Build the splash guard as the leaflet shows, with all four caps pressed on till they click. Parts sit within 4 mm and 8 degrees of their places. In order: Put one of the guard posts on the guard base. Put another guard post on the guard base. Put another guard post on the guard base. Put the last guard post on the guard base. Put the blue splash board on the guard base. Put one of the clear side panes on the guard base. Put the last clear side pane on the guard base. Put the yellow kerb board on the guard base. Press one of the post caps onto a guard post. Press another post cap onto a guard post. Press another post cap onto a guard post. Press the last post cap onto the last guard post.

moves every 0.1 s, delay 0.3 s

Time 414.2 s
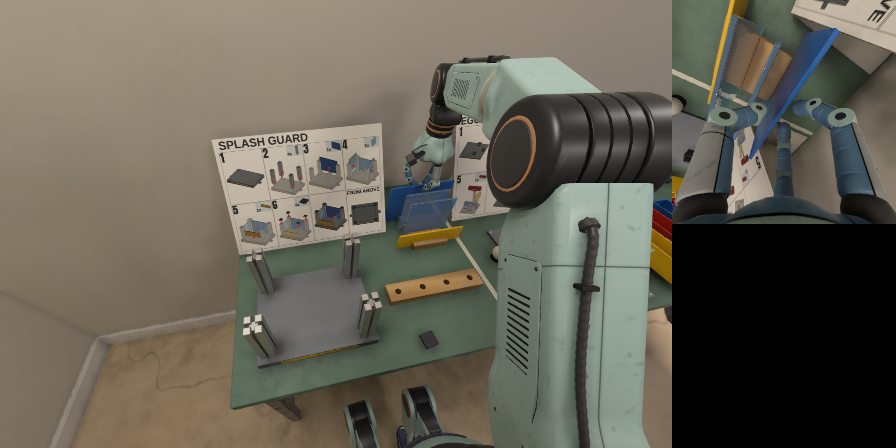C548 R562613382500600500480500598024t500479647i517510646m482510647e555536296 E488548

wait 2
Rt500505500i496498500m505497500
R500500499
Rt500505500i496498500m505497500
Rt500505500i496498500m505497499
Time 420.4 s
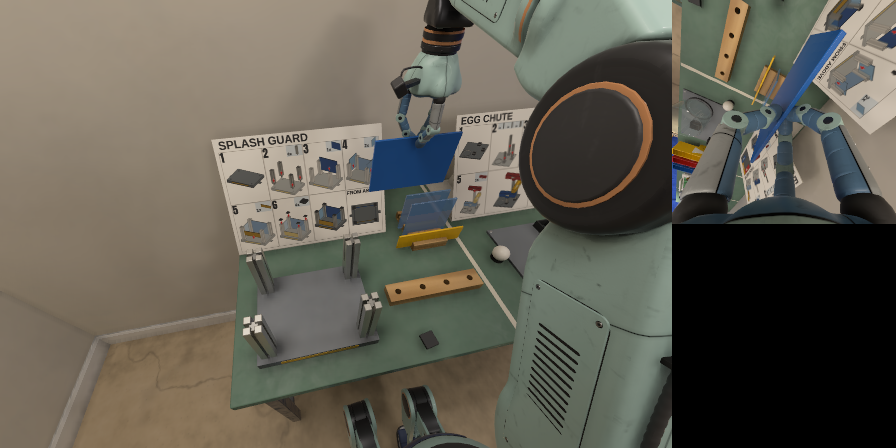C548 R541568360501600498482503598001t500490646i506505645m495505646e548521276 E488548

R477500484
R477499484
R477499484
R477500485
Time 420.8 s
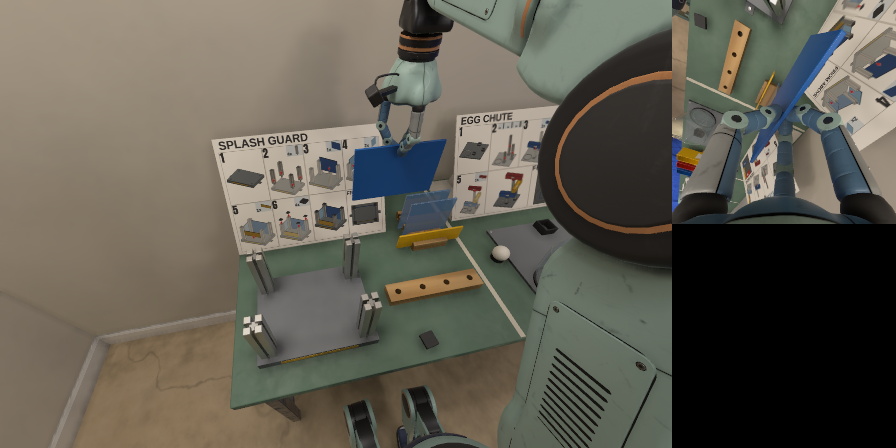C548 R531568353501600498482502598001t500490646i506505645m495505646e547518269 E488548

R477501485
R476501484
R476500483
R476499482
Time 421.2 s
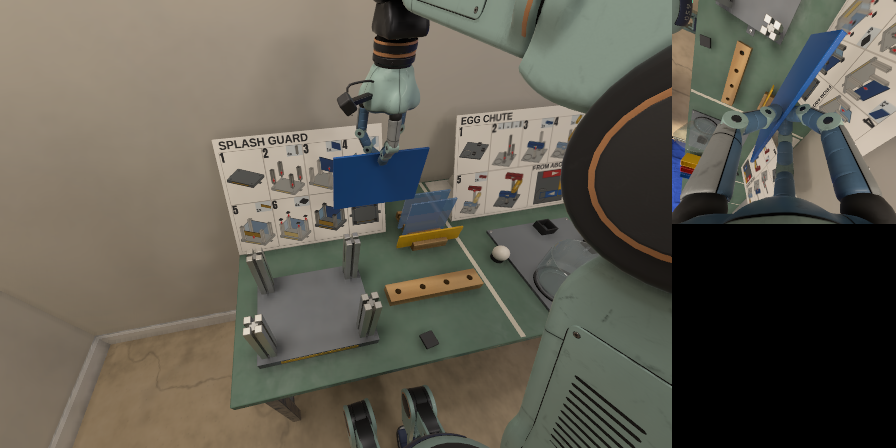C548 R521569346502600498482503598001t500490646i506505645m495505646e546516265 E488548

R477499482
R478499483
R477500484
R477500484
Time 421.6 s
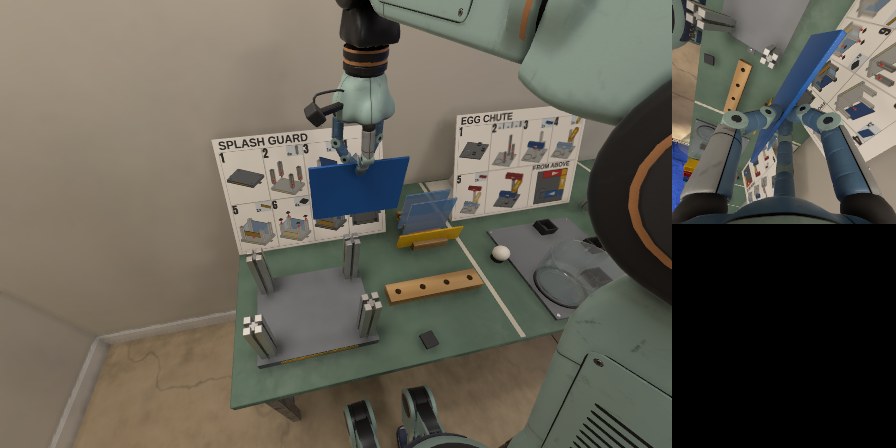C548 R510569339502600498482502598001t500490646i506505645m495505646e545515261 E488548

R477500484
R477500485
R476500484
R477503486
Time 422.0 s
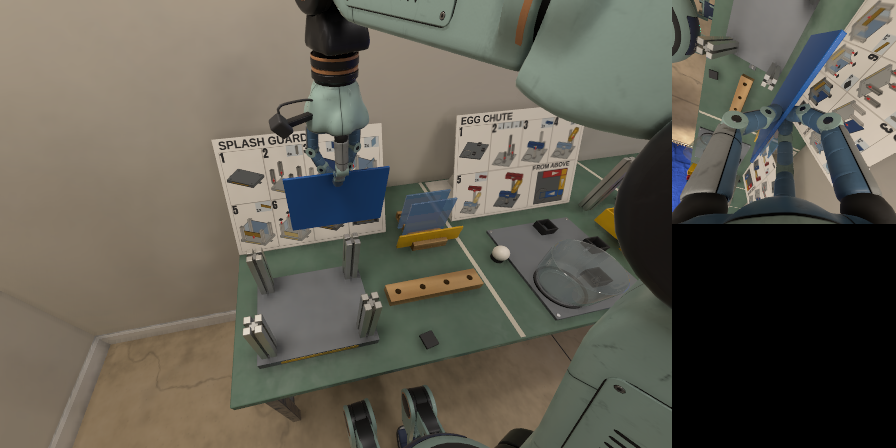C548 R500569331502600498482503598001t500490646i506505645m495505646e545514259 E488548

R478505488
R483507492
R490507496
R495505499
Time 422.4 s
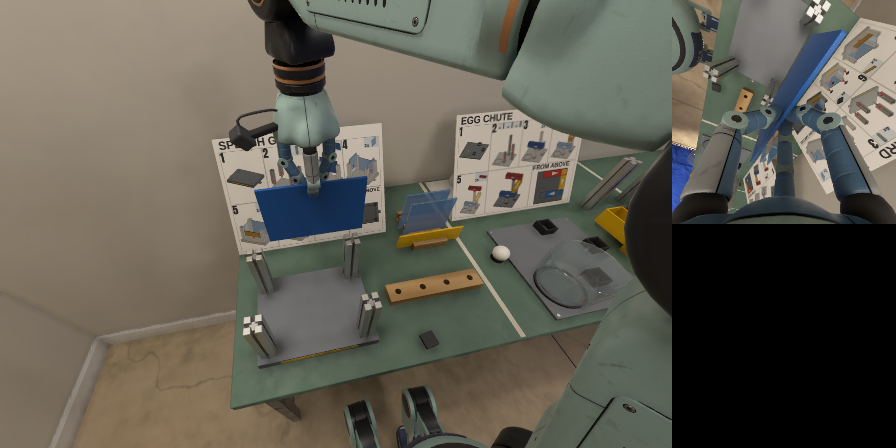C548 R490570325502600498482502598001t500490646i506505645m495505646e543514259 E488548

hold
hold
R500500500
hold
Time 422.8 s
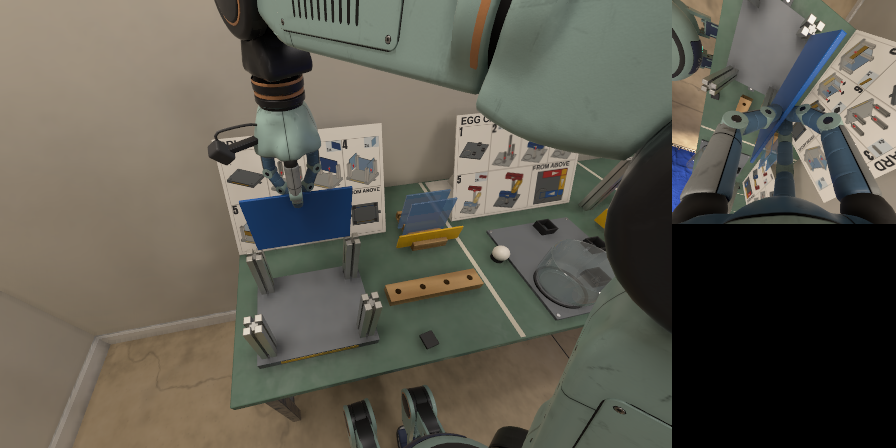C548 R486573323501600498482503598001t500490646i506505645m495505646e542515259 E488548

hold
hold
R500502500
R501504499500499500500
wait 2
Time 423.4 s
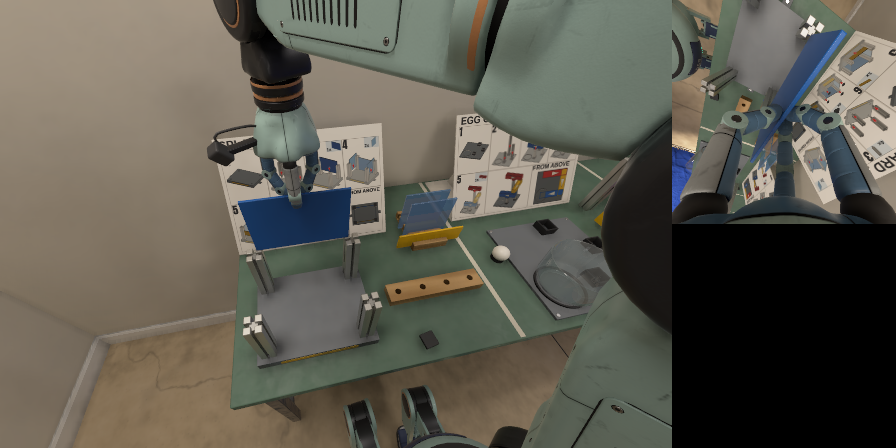C548 R486573324501600498482503598001t500490646i506505645m495505646e542515259 E488548

hold
hold
hold
hold
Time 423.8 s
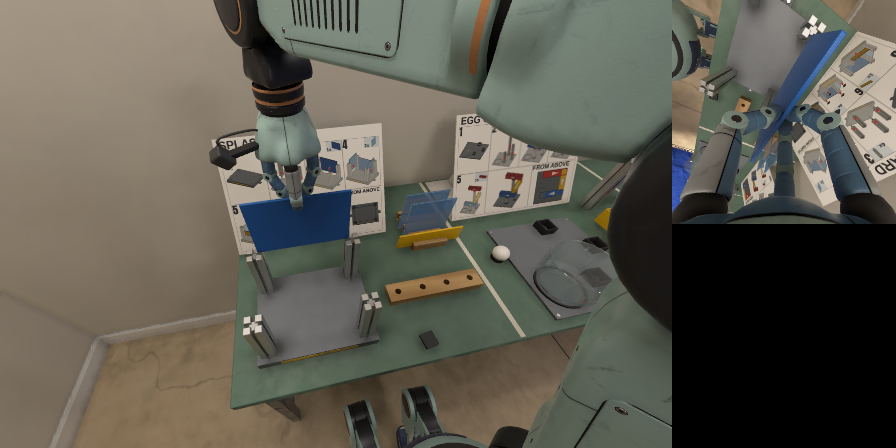C548 R486574323501600498481503598001t500490646i506505645m495505646e542515259 E488548

hold
R500500500
hold
R500501500
R500502499
R500503500
R500503500
R500502500
R500502500
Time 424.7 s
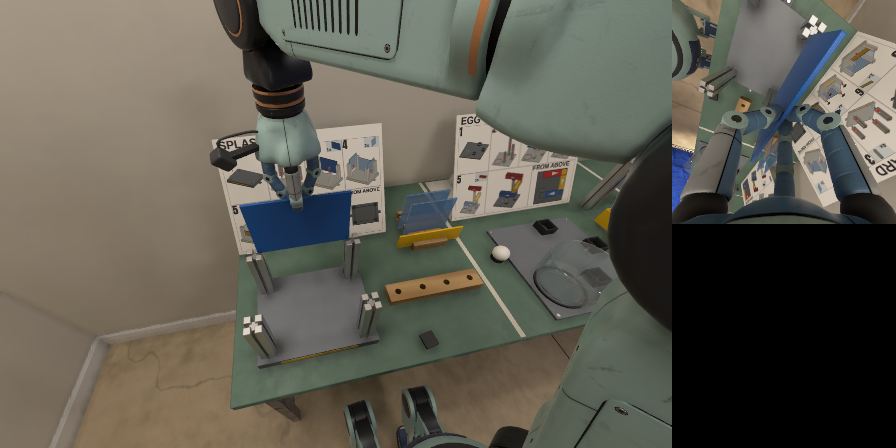C548 R486575323501600497481503598001t500490646i506505645m495505646e542515259 E488548

hold
hold
hold
hold
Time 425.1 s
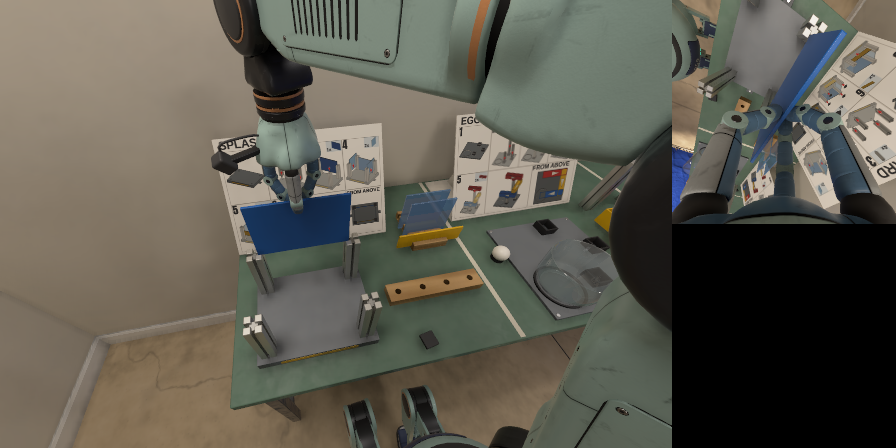C548 R486576323501600498481503598001t500490646i506505645m495505646e542515259 E488548

R500500500
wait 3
R500500500
R501501500
R501502500
R501503500
R500503500
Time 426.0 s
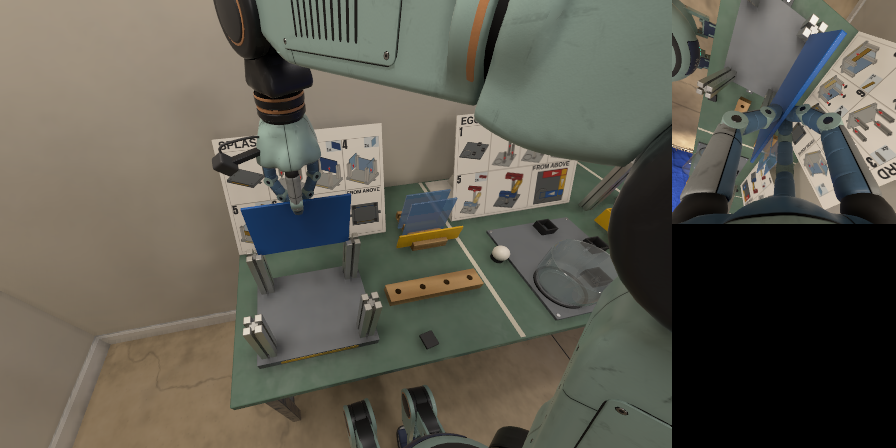C548 R486576323501600497481503598001t500490646i506505645m495505646e542515259 E488548

R500503500
R500504500
R500504500
hold
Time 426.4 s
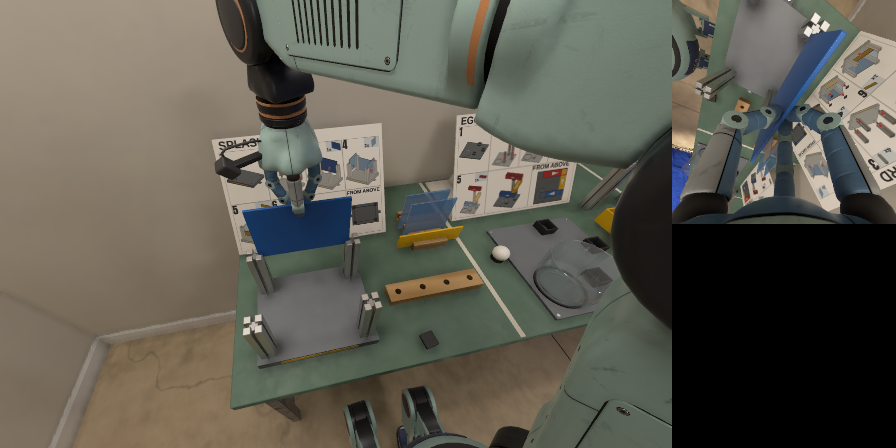C548 R486578323501600497481503598001t500490646i506505645m495505646e542515259 E488548

R500501500
hold
hold
hold
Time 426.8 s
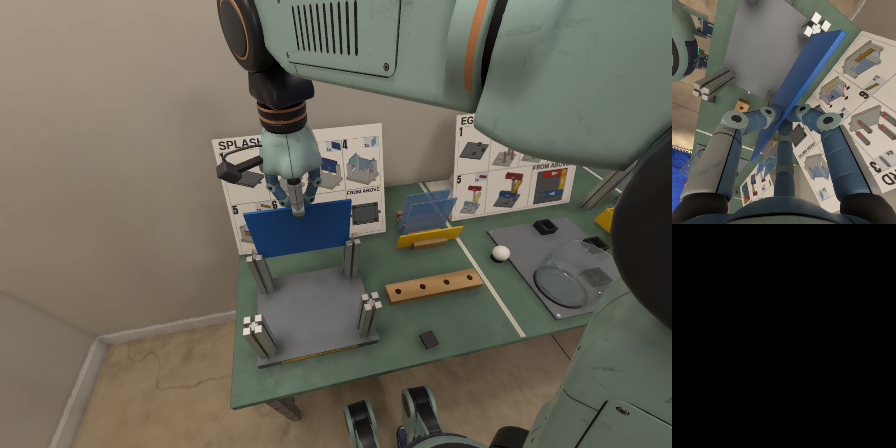C548 R486579323501600497481503598001t500490646i506505645m495505646e542515259 E488548

R500503500
R500507500
R500510500
R500513500
R500516500
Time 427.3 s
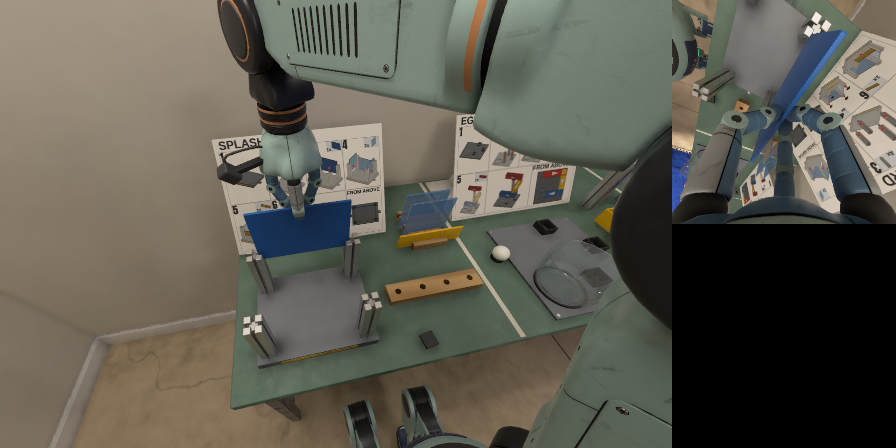C548 R486580323501600497481503598001t500490646i506505645m495505646e542515259 E488548

R500516500i483489488
R500516500
R501515500
R501515500
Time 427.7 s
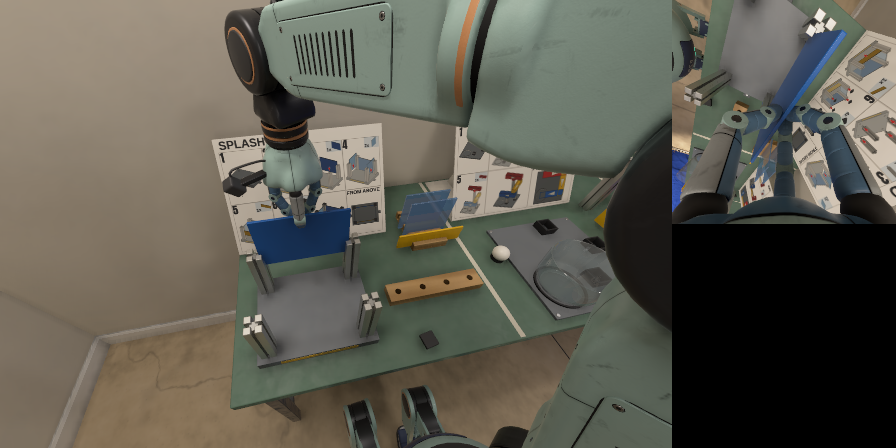C548 R486587323501600497481503598001t500490646i506505645m495505646e542515260 E488548

R501515499
R500515500
R500515500
R500514500
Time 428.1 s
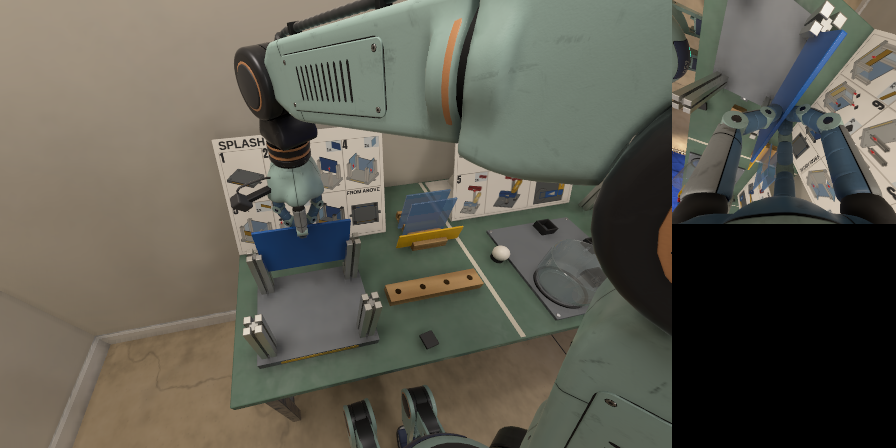C548 R486594323501600497481503598001t500490646i506505645m495505646e541515260 E488548

R500514500
R500514500
R500515500
R500516500
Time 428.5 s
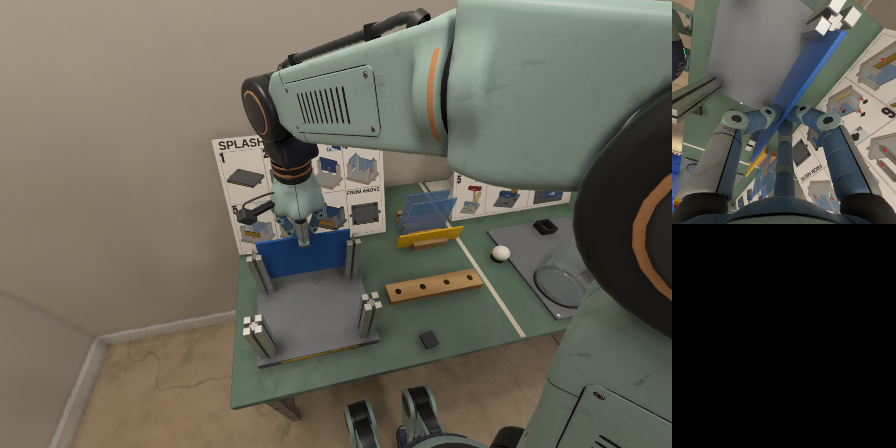C548 R486600323501600497481503598001t500490646i506505645m495505646e541516261 E488548

R501515500
R501511500
R500506501
R500503500
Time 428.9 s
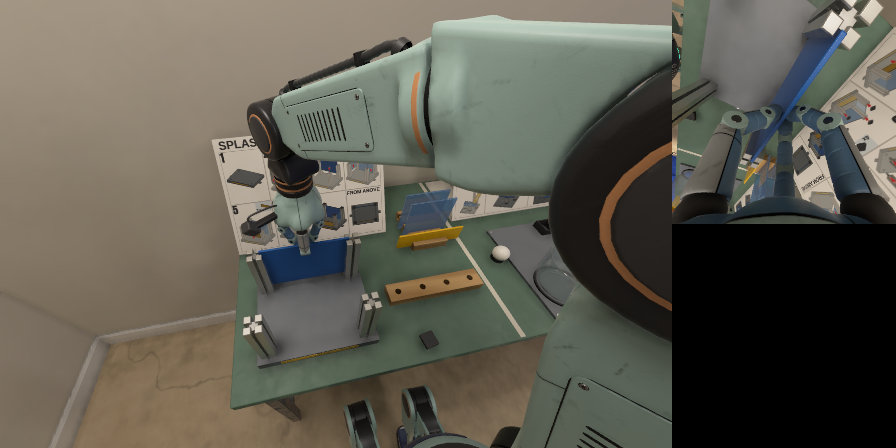C548 R486607323501600497481503598001t500490646i506505645m495505646e539516263 E488548

R500503500
R500502500
hold
hold
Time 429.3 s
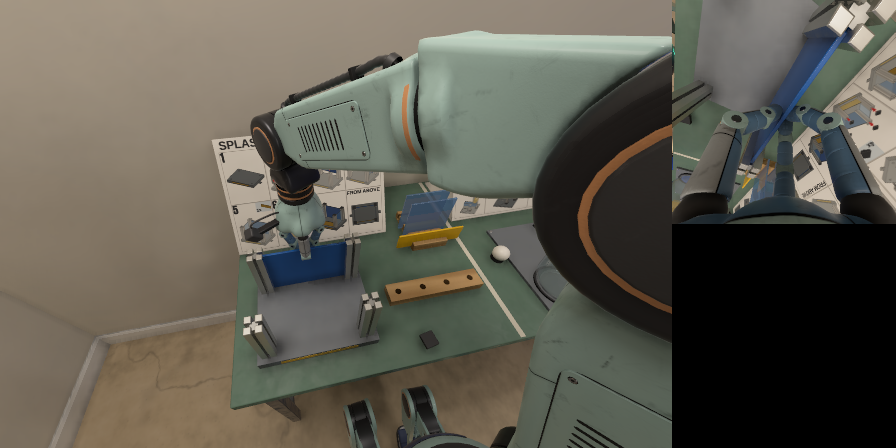C548 R486610323501600498481503598001t500490646i506505645m495505646e539517264 E488548

Rt500509495i491494494m509492493
R500502500499500499500t500501500i499500500m501500500
Rt500498500i502501500m498501500
Rt500496500i504502500m497502500
Rt500491500i508504500m490505500
Rt500490500i508503501m489504500
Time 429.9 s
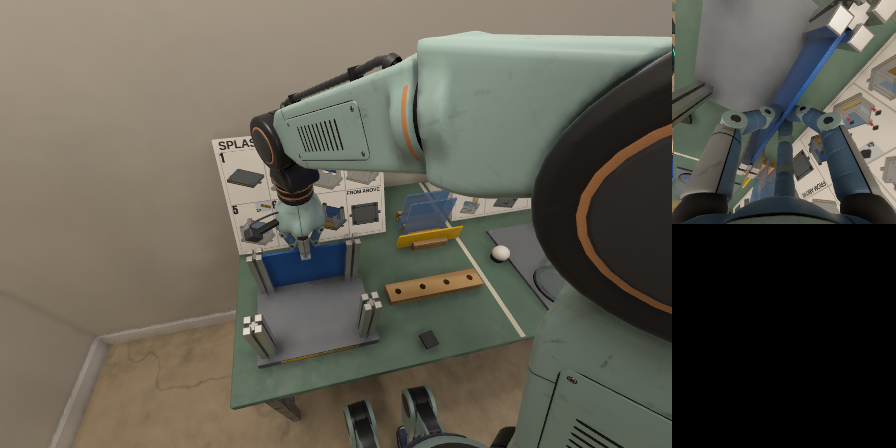C548 R486610323502600497481503598003t500488647i507506646m494506646e538517264 E488548

Rt500495500i507503501
hold
hold
Rt500501500
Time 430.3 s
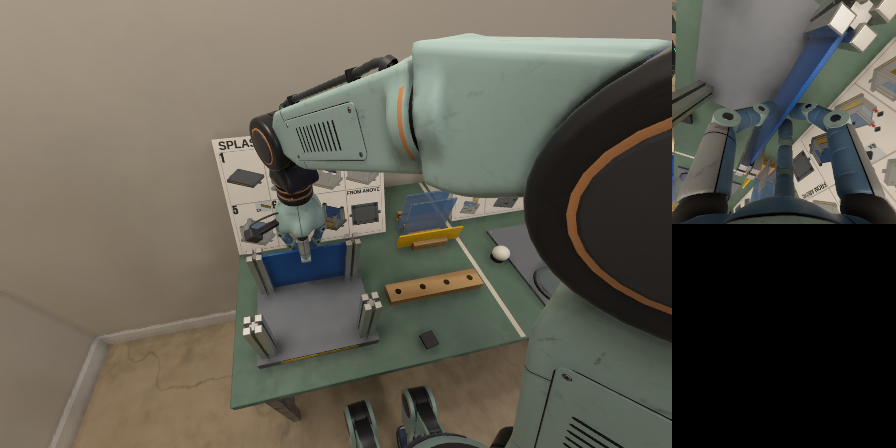C548 R486610323502600497481504598021t500479647i514509646m485510646e538517264 E488548

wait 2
R500492500501500501500
R500483500
R501474500502500501500
R503470501502500501500
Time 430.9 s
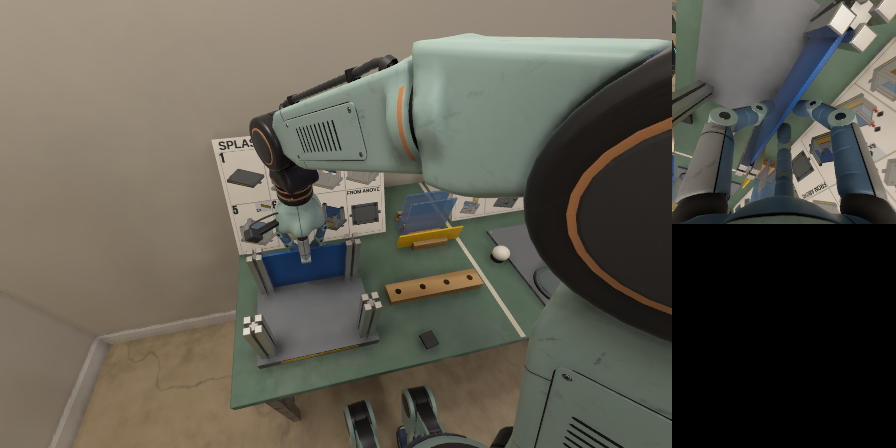C548 R486610323502600497481503598024t500480647i517510646m482511646e539517263 E488548

R509475504
R516482507501500500500
R524491510
R530497512
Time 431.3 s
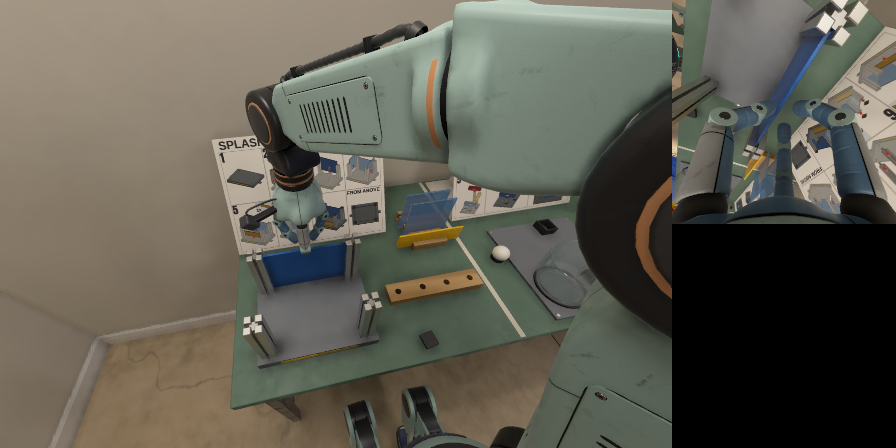C548 R487599324500600500481500598024t500480647i517510646m482511646e542515260 E488548

R533500513
R532501513
R533500514
R532499514
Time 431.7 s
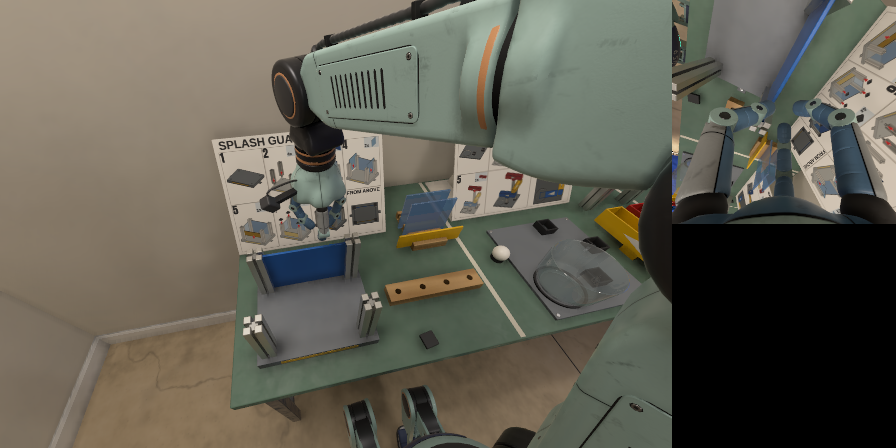C548 R498595328500600500481500598024t500480647i517510646m482511646e546514257 E488548

R533500515
R533502517
R533504518
R530504517
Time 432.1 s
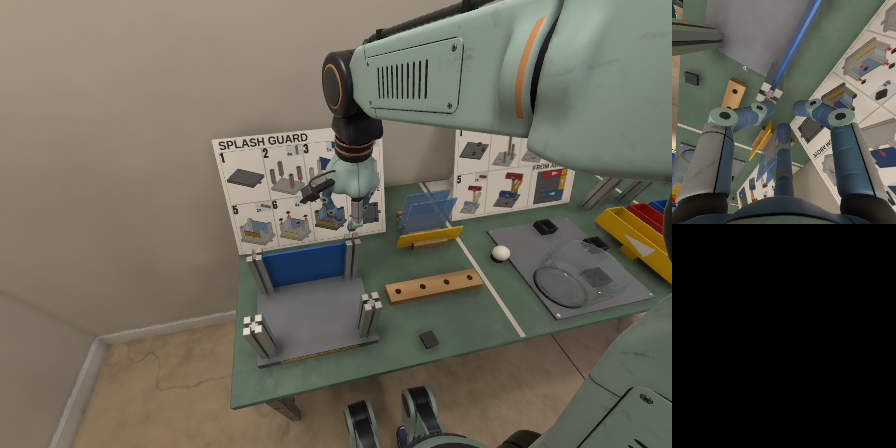C548 R513595334500600500481500598024t500480647i517510646m482511646e548513257 E488548

R531503518
R530503519
R530504519
R531505518
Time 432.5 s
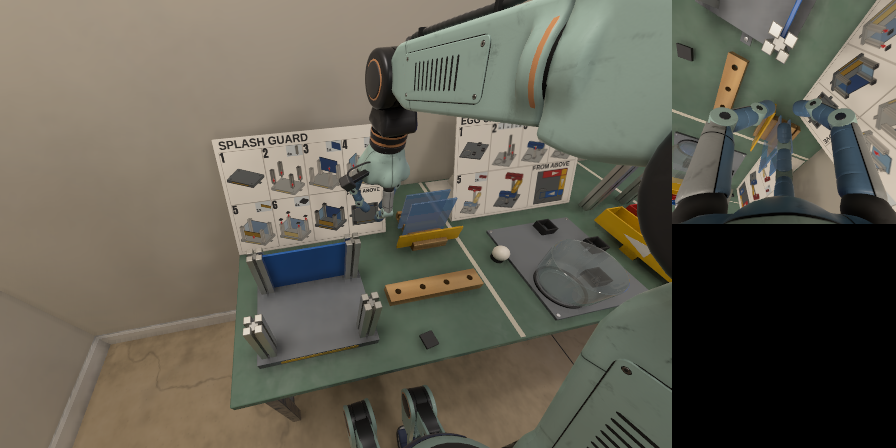C548 R527597342500600500481500598024t500480647i517510646m482511646e548514261 E488548

R531505518
R530505517
R530504518
R531504518
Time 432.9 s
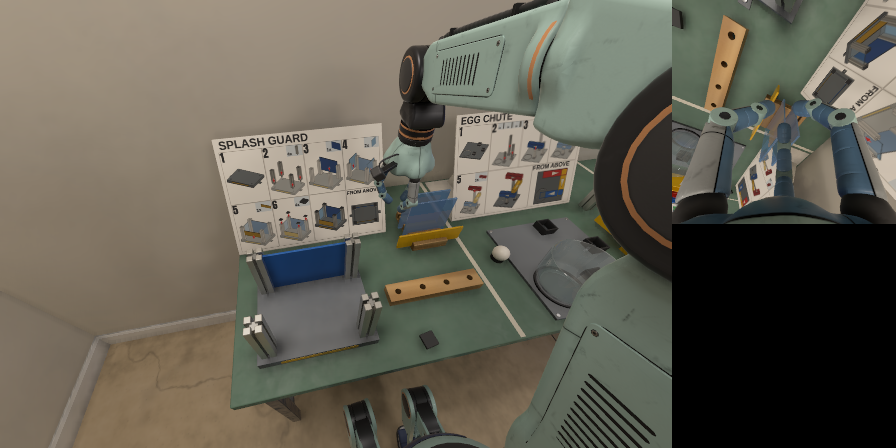C548 R540598350500600500481500598024t500480647i517510646m482511646e549517267 E488548

R532504518
R530505518
R526507517
R521510515
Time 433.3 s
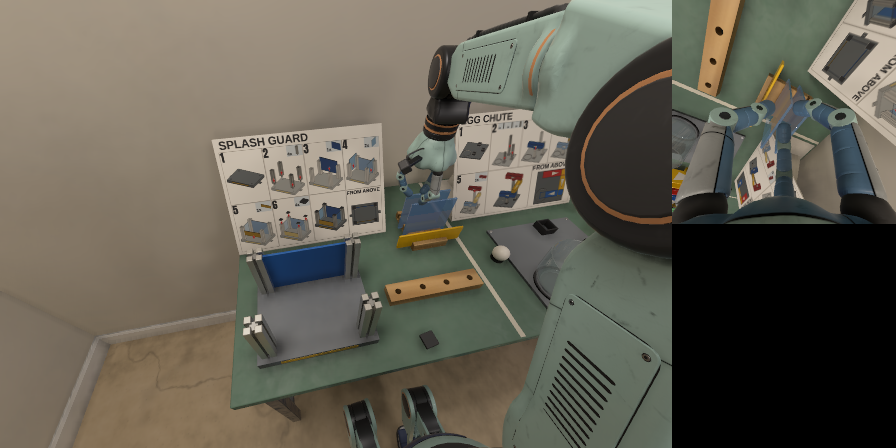C548 R554600358500600500481500598024t500480647i517510646m482511646e552520274 E488548

R512513508
R504514502
R500509499
R500505499
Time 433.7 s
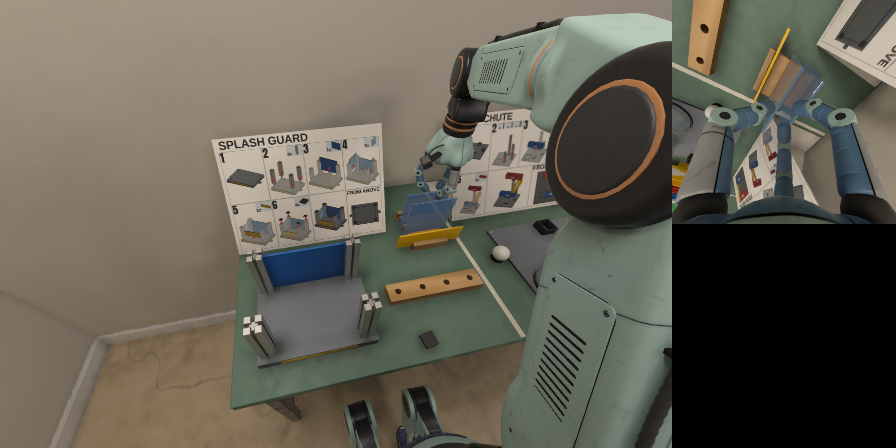C548 R564604365500600500481500598024t500480647i517510646m482511646e555524281 E488548

R500502500
hold
hold
hold
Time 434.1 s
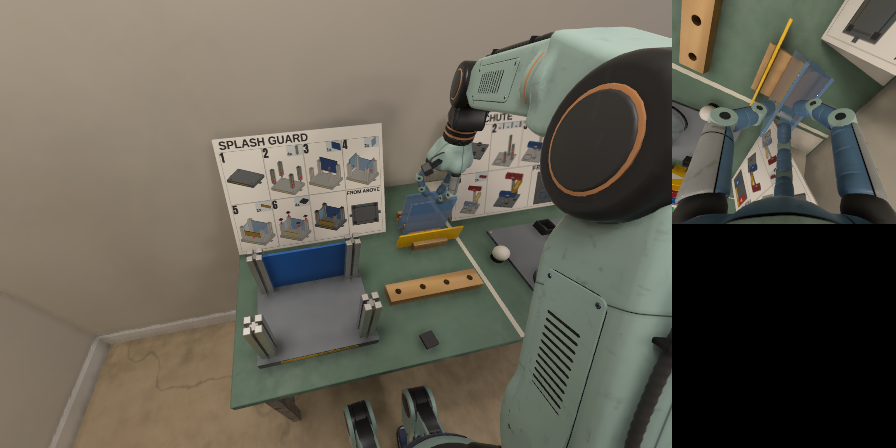C548 R565607365500600500481500598024t500480647i517510646m482511646e555524281 E488548

hold
R500502500
R500504499
R501507499
R501508499
R501509499
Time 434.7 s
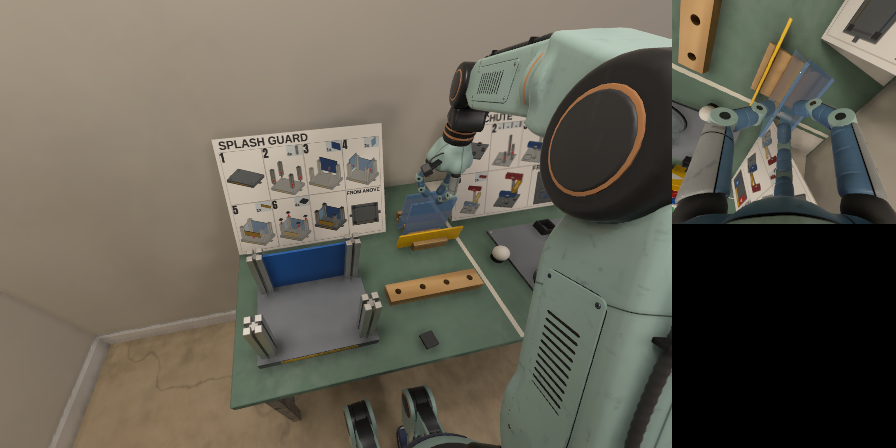C548 R565608365500600500481500598024t500480647i517510646m482511646e555524281 E488548

R500509499
R500508499500499500500
R500505499
hold
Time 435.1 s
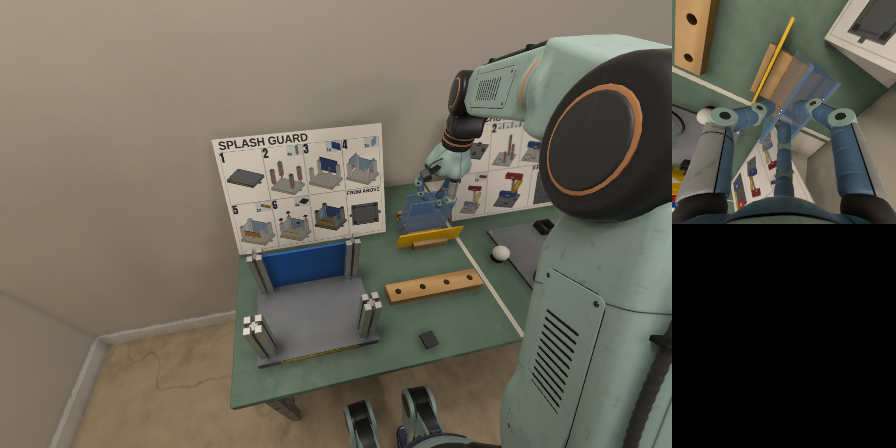C548 R565612364500600500481500598024t500480647i517510646m482511646e555524282 E488548

hold
R500500500
hold
Rt500505500i496497500m503498500
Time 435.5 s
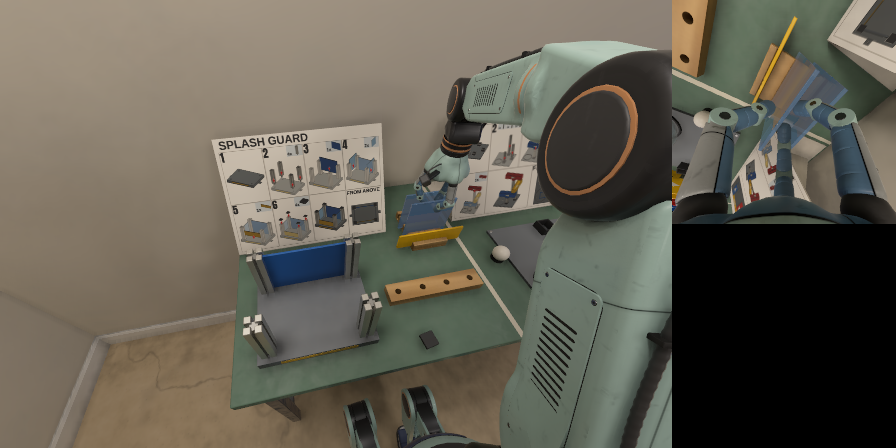C548 R565614364500600500480500598024t500480647i517510646m482511646e555524282 E488548

hold
Rt500505500m503498500
Rt500505500i496498500m504498500
Rt500505500i496498500m504498500
Rt500505500i496498500m504498500
Ri496497500m504497500
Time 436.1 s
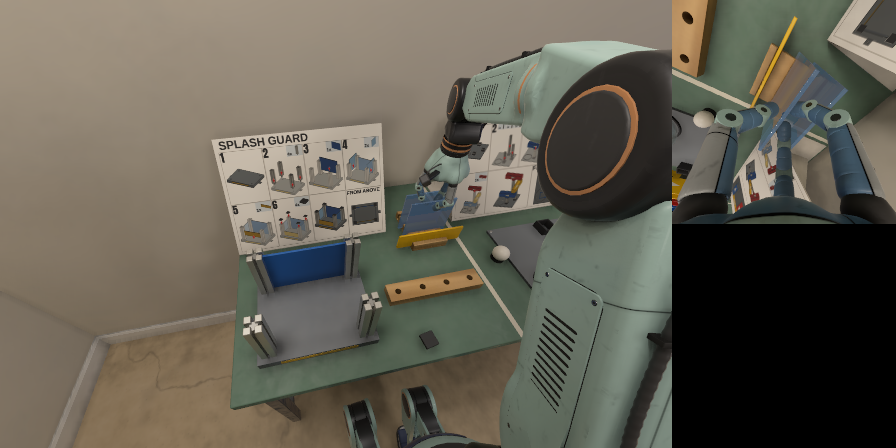C548 R565614364500600500480500598014t500486647i513508646m486508646e555524282 E488548

Rt500500499i495497500m504497500
Ri495496499m499500500
Rt500500499i494496499
Rt500506498i494496496m505497497
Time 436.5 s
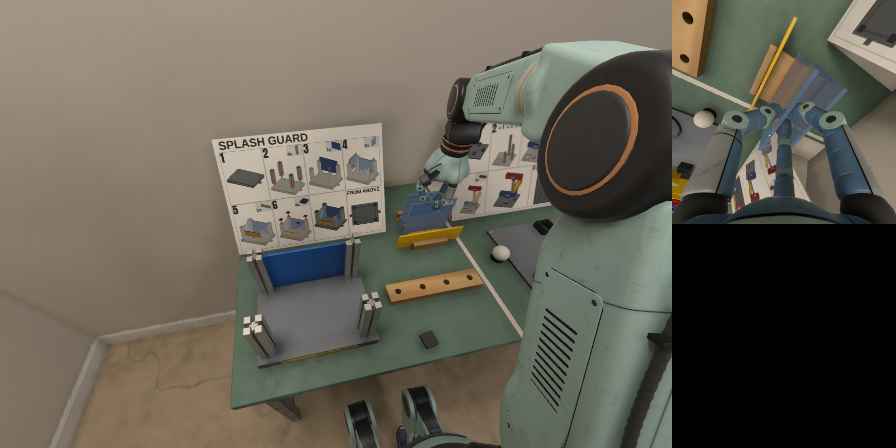C548 R565613364500600500480500598008t500488647i510507648m489507647e555524282 E488548

Rt500513494i488492491m514492492
Rt500518490i482488485m521488486
Rt500518490i482486485m519488487
Rm517488488
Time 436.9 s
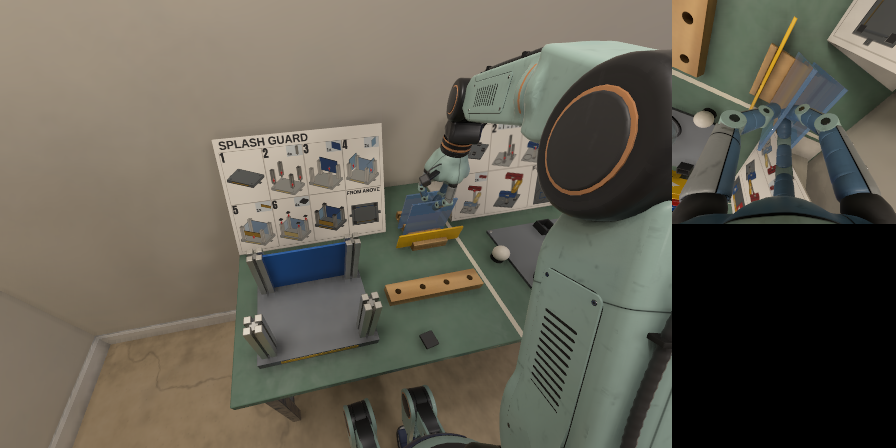C548 R565614364500600500480500598003t500489647i506505646m492506645e555524282 E488548

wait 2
R500493500
R500485500
R500477499
R500471498i483486486m516488488
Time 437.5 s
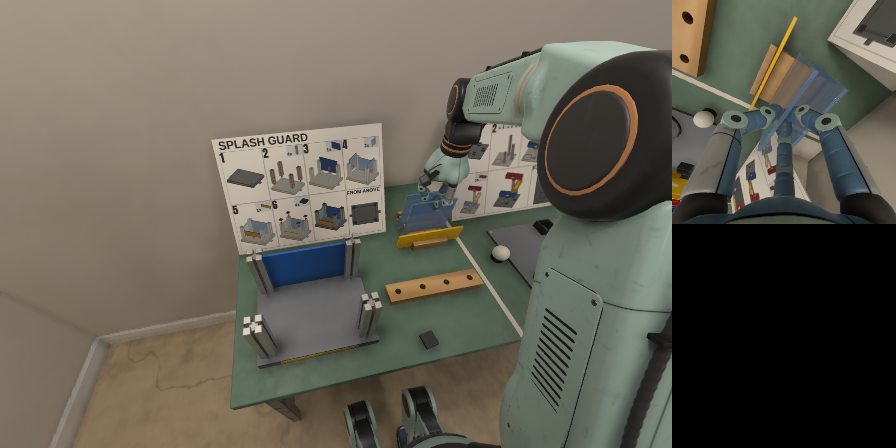C548 R565613364500600500480500598001t500489646i505505646m494505645e555524281 E488548

R500468496i481487485m518489487
R499469494
R498469493
R498469492
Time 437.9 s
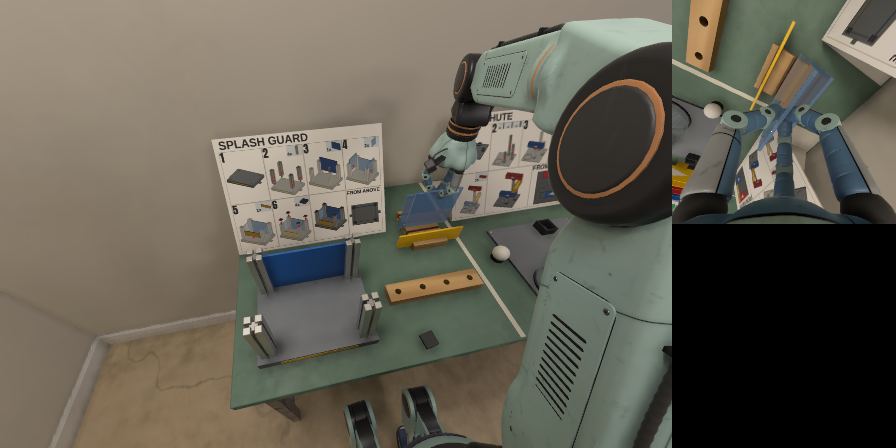C548 R565601363500600500480500598001t500489646i505505646m494505645e555522278 E488548

R496471491
R493473490500499500500
R487477488500494500500
R482481487500490500500
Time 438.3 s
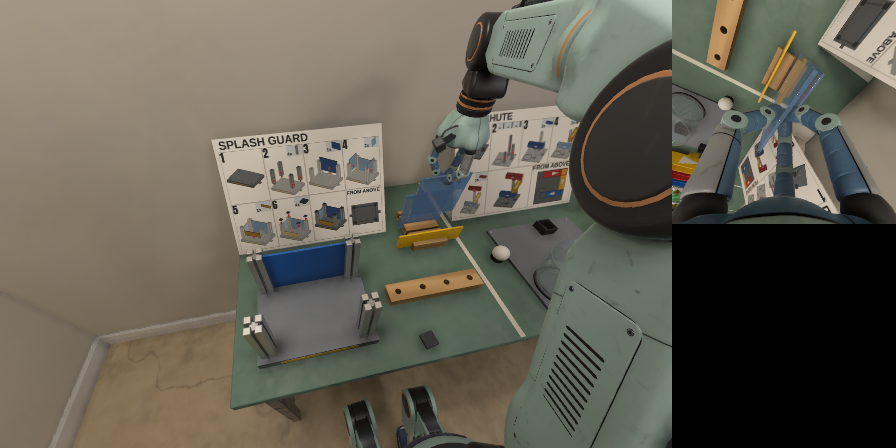C548 R564588360500600501480499598001t500489646i505505646m494505645e554519273 E488548

R479483486499489500500
R478484485499488500500
R477484485500488500500
R477484485500488500500
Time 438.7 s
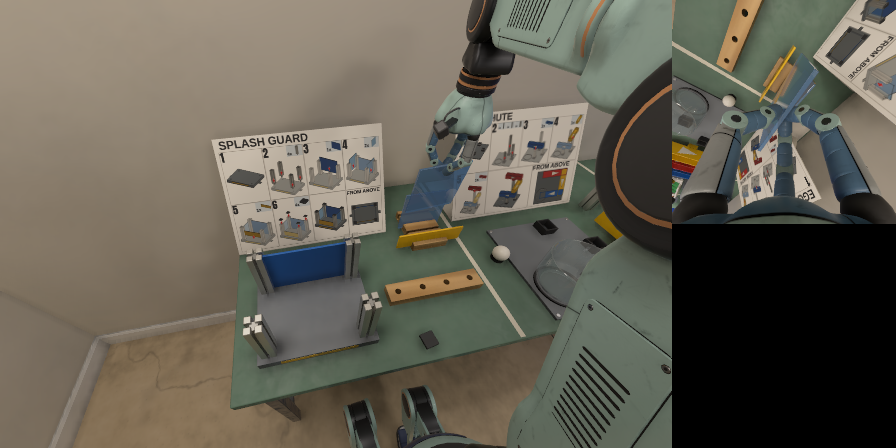C548 R557579354500600501468500595001t500489646i505505646m494505645e552517267 E488548

R477483485500488501500
R478484485499488501500
R478486485499488500500
R477489485500488500500
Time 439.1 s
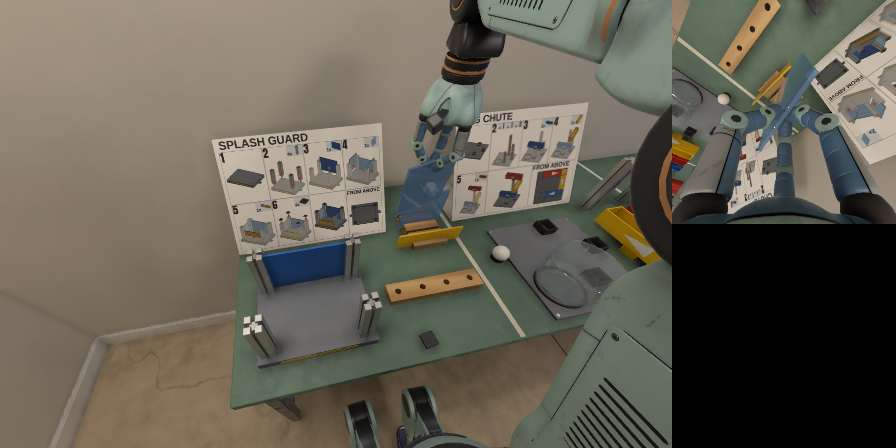C548 R547572347500600501451499587001t500489646i505505646m494505645e550514260 E488548

R475494485500488500500
R474498486499488500500
R473499486499487500500
R472500485500487500500
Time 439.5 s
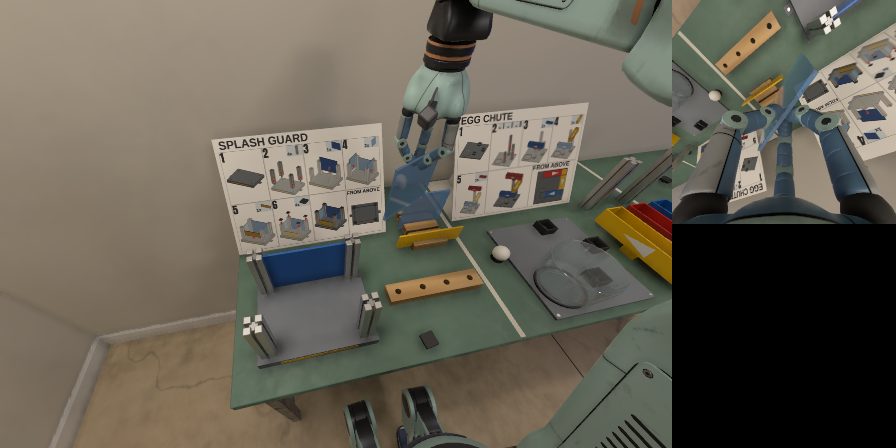C548 R537567341501600501436500577001t500489646i505505646m494505645e550513255 E488548

R472500484500487501500
R472500484500487501500
R472500484499487500500
R474500484499487500500
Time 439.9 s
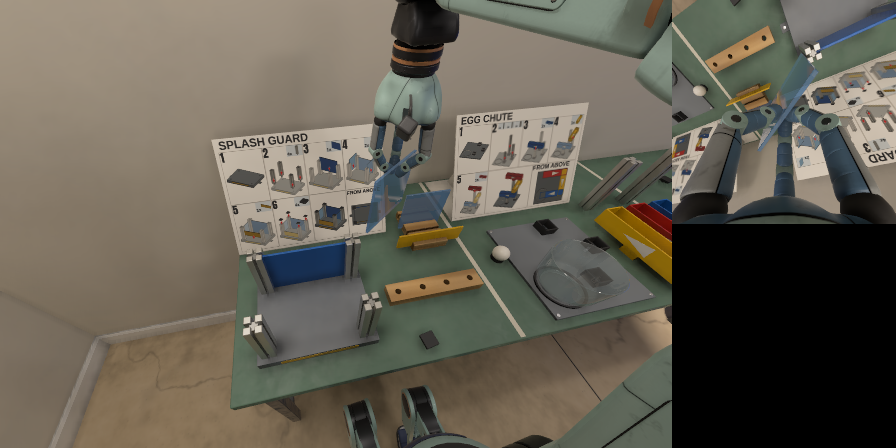C548 R525567334501600501422500563001t500489646i505505646m494505645e550512251 E488548

R474499484500487500500
R473499484500487500500
R473500484499487500500
R473501485499487501500
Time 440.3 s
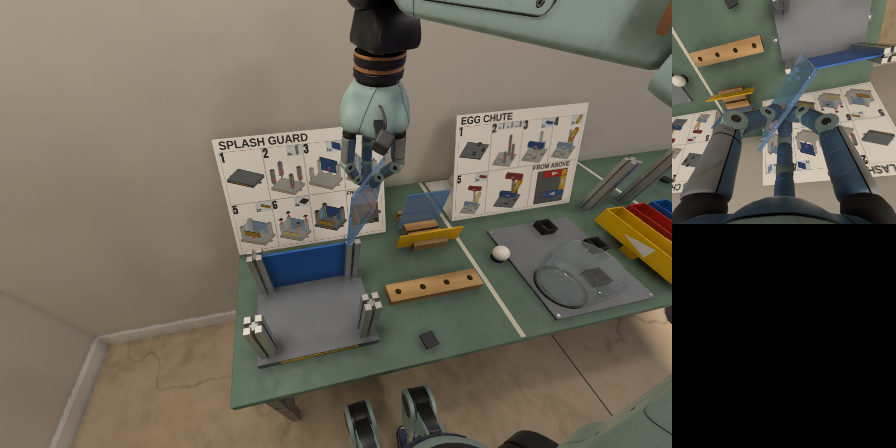C548 R513567327502600501411501546001t500489646i505505646m494505645e551511249 E488548

R472500485499487501500
R472500485500487500500
R473500485500487500500
R474500485499487500500
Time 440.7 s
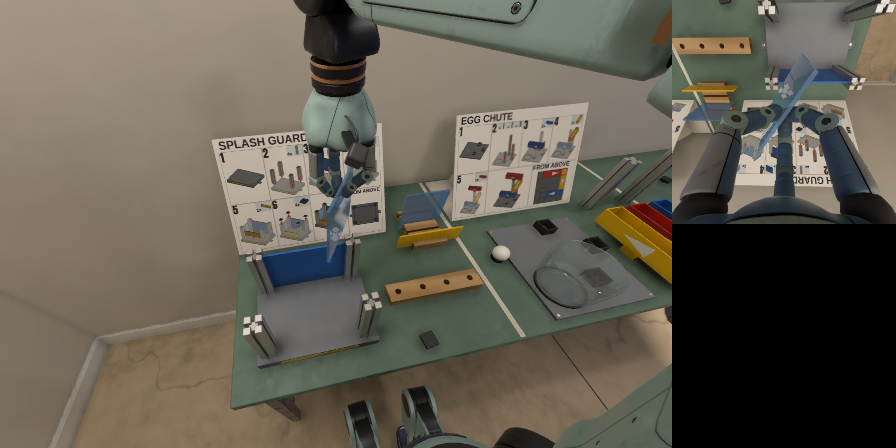C548 R500567320502600500404501528001t500489646i505505646m494505645e550511250 E488548

R473500485499487500500
R473500485500488501500
R474500484500488501500
R474501484499487500500
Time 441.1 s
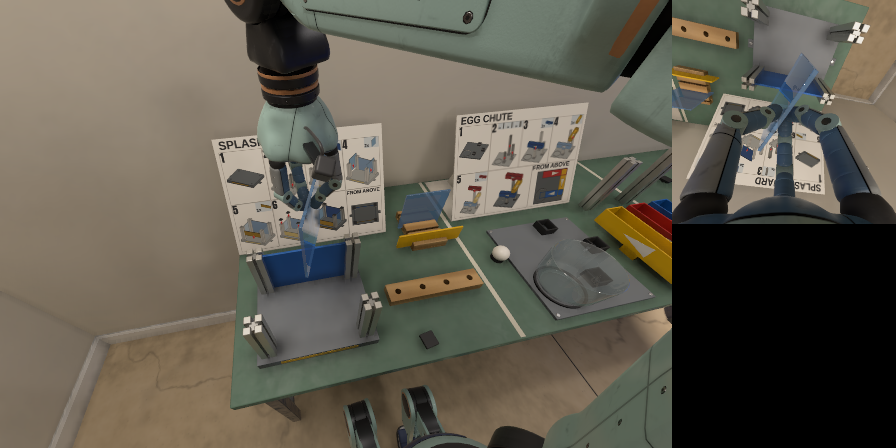C548 R488567314503600501400502508001t500489646i505505646m494505645e548512252 E488548

R473501485499487500500
R474502486500488500500
R474505486500492500500
R476508487500496501500
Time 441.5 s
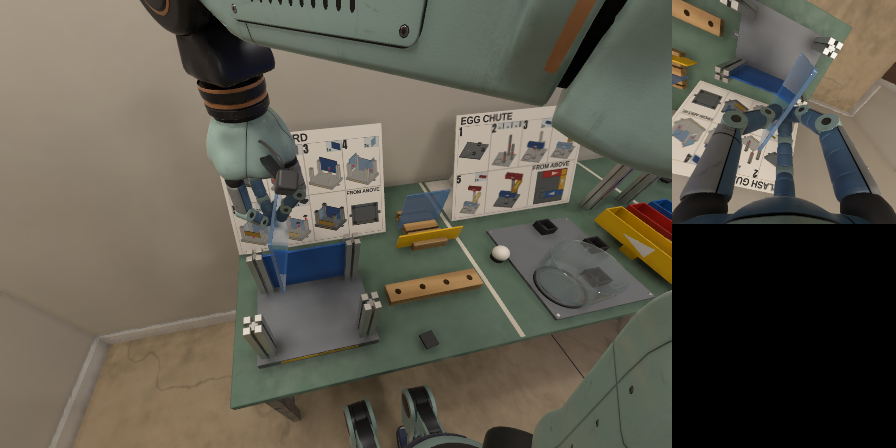C548 R477567307502600501401502489001t500489646i505505646m494505645e544513254 E488548

R481508490
R487506493
R493503497
R497501498499500500500
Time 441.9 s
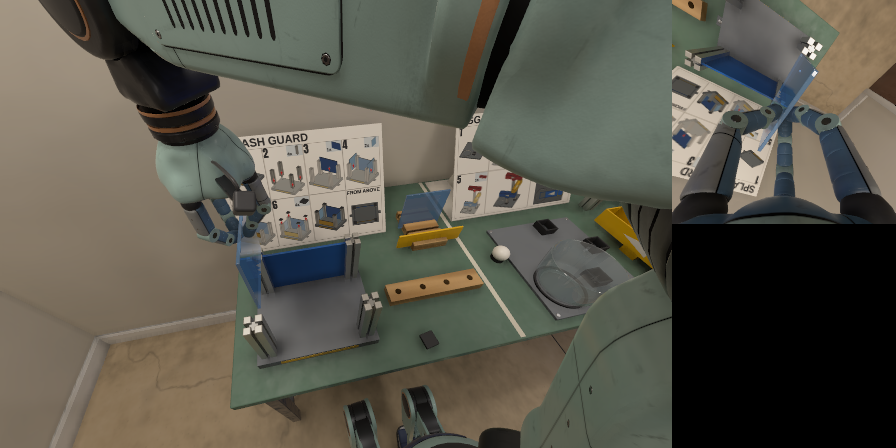C548 R467570301502600501402503481001t500489646i505505646m494505645e540514256 E488548

R499500499
R499500500
hold
hold
